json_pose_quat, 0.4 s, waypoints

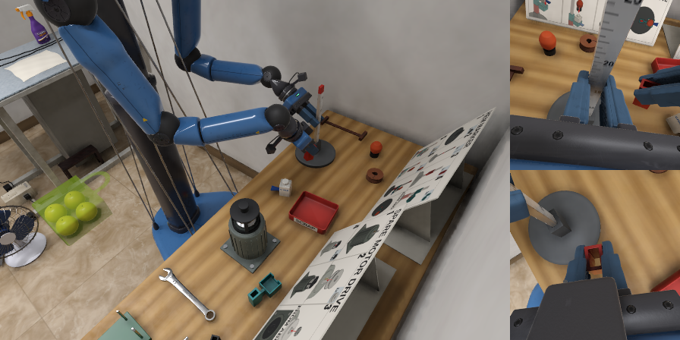R 510 109 114, 32 48 -82, 83 -56 0, 19. L 493 203 156, 86 -19 -47, -21 -98 0, 17. Base. Camera 760 -651 855, -37 58 -72, 88 46 -8
{"right": {"position": [0.510, 0.109, 0.114], "rotation": [0.142, -0.843, -0.448, -0.263], "gripper": 0.019}, "left": {"position": [0.493, 0.203, 0.156], "rotation": [0.053, 0.853, -0.093, 0.511], "gripper": 0.017}, "base": [0.000, 0.000, 0.000]}

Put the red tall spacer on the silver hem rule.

{"right": {"position": [0.509, 0.109, 0.114], "rotation": [0.142, -0.843, -0.448, -0.264], "gripper": 0.000}, "left": {"position": [0.493, 0.203, 0.157], "rotation": [0.054, 0.851, -0.097, 0.514], "gripper": 0.000}, "base": [0.000, 0.000, 0.001]}
